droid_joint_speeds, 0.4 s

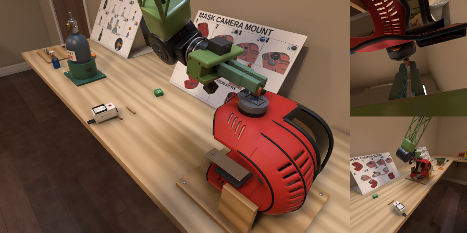R joints 0 50 102 -65 97 -26, 775 -217 264, -43 -90 -10, 90 -43 0, 10. Torso joints 655. Camera 382 -217 462, 74 32 -59, 40 -92 1

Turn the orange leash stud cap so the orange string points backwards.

[-0.01, 0.06, 0.02, -0.08, 0.16, 0.03, 1.00, 0.000]
